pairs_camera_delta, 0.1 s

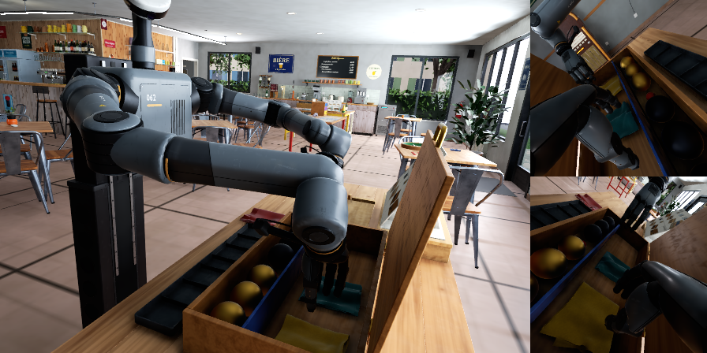R 93 213 606, -6 96 26, 42 -21 88, 40, tips 17 18 123, 26 75 124, 6 75 124, -15 75 121. L 139 108 902, -5 97 26, 33 -23 92, 85, tips 17 4 124, 28 -97 124, 6 -98 124, -17 -97 121. Base. Camera 495, 6 -96 -26

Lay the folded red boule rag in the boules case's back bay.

R: position x=+0 y=+0 z=+0 rotation rx=-0.1 ry=+0.0 rz=+0.0 grip=-1 thumb thumb_x=+0 thumb_y=+0 thumb_z=+0 index index_x=+0 index_y=+0 index_z=+0 middle middle_x=+0 middle_y=+0 middle_z=+1 ring ring_x=+0 ring_y=+0 ring_z=+0 | L: position x=-14 y=-14 z=+44 rotation rx=+0.3 ry=+0.3 rz=+0.6 grip=-1 thumb thumb_x=+0 thumb_y=+0 thumb_z=+0 index index_x=+0 index_y=+0 index_z=+0 ring ring_x=+0 ring_y=+0 ring_z=+0 | base forward=+0 left=+0 turn_left=+0.0
